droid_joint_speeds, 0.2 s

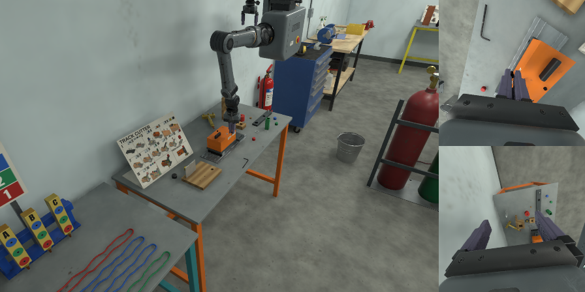R joints -14 141 48 129 -68 51 78, 340 -218 643, 0 0 -100, -100 0 0, 94. L joints -16 103 -71 124 -2 -21 21, 63 478 169, 0 0 -100, 96 28 0, 9. Torso joints 698. Base. Camera -689 1750 1079, 46 -68 -57, -84 -55 -1

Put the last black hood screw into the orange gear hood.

[0.00, 0.00, 0.00, 0.00, 0.00, 0.00, 0.01, 0.00, 0.40, -0.17, 0.47, 0.23, -0.94, -0.29, 2.06, 1.00, 0.000, 0.000, 0.000, 0.00]
